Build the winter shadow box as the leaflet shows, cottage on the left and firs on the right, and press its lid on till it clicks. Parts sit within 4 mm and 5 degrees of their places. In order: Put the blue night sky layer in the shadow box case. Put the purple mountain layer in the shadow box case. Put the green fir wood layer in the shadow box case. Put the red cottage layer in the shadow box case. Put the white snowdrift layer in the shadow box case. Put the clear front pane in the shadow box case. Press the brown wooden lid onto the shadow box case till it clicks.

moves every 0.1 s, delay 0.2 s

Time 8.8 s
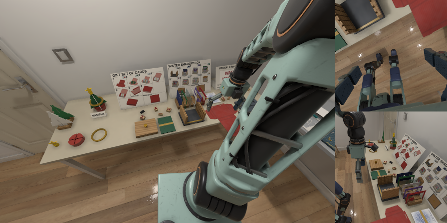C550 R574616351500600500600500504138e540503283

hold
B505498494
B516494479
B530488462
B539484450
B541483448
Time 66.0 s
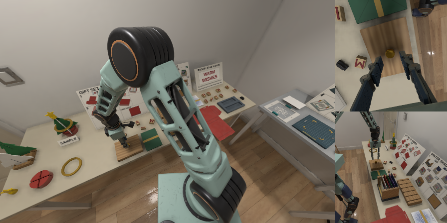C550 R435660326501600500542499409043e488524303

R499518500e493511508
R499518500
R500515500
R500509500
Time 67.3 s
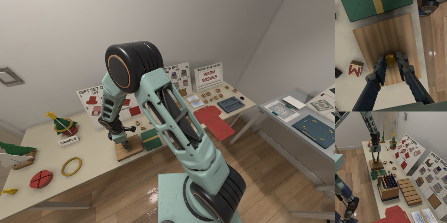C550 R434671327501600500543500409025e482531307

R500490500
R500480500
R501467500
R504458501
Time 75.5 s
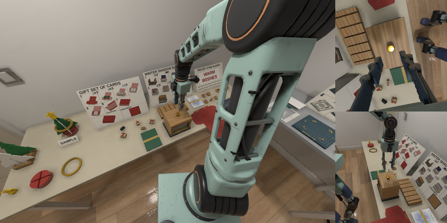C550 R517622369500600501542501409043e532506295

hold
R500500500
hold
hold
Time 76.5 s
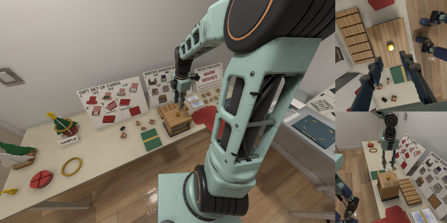C550 R517620369500600500542500409043e532506294

done
